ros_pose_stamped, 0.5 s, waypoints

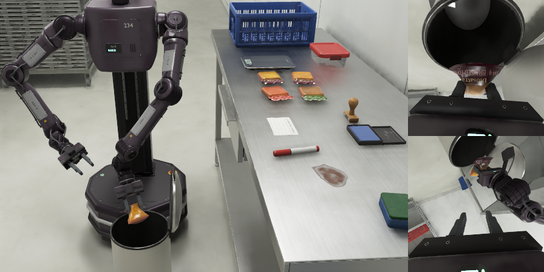R 379 -159 581, 74 65 -18, -56 74 38, 45. L 485 43 428, 61 27 -75, -20 96 19, 40. Camera 1960 222 1525, -89 6 -46, 6 100 0
right_pose: {position: {x: 0.3788, y: -0.1591, z: 0.5814}, orientation: {x: -0.124, y: 0.759, z: 0.339, w: 0.542}}
right_gripper: {position: 0.0448}
left_pose: {position: {x: 0.4845, y: 0.0426, z: 0.4277}, orientation: {x: -0.064, y: 0.932, z: 0.124, w: 0.333}}
left_gripper: {position: 0.0397}

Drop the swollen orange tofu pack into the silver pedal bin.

right_pose: {position: {x: 0.3788, y: -0.1590, z: 0.5814}, orientation: {x: -0.124, y: 0.759, z: 0.339, w: 0.542}}
left_pose: {position: {x: 0.4848, y: 0.0450, z: 0.4265}, orientation: {x: -0.064, y: 0.932, z: 0.124, w: 0.333}}
left_gripper: {position: 0.0797}
